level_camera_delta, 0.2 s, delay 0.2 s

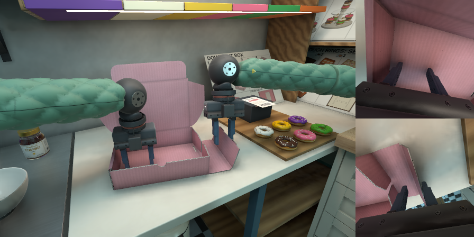R 128 299 499, 0 97 -23, 99 3 13, 35. L -127 340 447, 0 100 0, 98 0 20, 59. Base. Camera 354, -2 40 91, 100 4 0

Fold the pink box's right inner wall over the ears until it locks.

R498505501513497501483 L500513500500500500500 B500500500
